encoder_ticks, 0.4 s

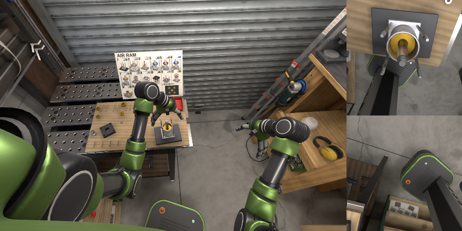R joints 8 5 120 31 -97 139, 500 -224 181, 0 0 -100, -71 -70 0, 126, tips 0 -75 146, 12 74 147, -12 74 147. L joints 3 7 118 37 -103 131, 502 175 183, 0 0 -100, 46 -89 0, 126, tips 0 75 145, 12 -74 146, -12 -74 147. Torso joints 816. Base. Camera 102 20 859, 53 16 -83, 29 -96 0
2142,2105,3418,2403,940,3629,126,0,-75,146,12,74,147,-12,74,147,2078,2133,3387,2470,879,3533,126,0,75,145,12,-74,146,-12,-74,147,816,0,0,2048

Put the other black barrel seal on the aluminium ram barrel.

2141,2106,3417,2402,940,3629,126,0,-75,146,12,74,147,-12,74,147,2130,2161,3354,2474,877,3524,99,0,58,146,12,-57,147,-12,-56,147,816,0,0,2048
